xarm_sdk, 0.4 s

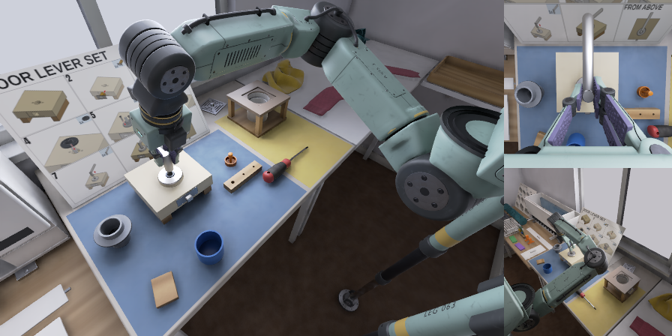R 670 283 138, 34 0 -94, -1 -100 0, 17. Base. Camera 302 421 504, 44 -50 -75, -72 -69 4
arm.set_servo_cartesian([670.2, 283.4, 138.5, 179.9, -20.0, -0.3])
arm.set_gripper_position(118)
base.move(0.0, 0.0, 0.0)

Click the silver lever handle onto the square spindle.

arm.set_servo_cartesian([669.8, 285.3, 136.5, 179.8, -20.2, -0.3])
arm.set_gripper_position(3)
base.move(0.0, 0.1, 0.0)
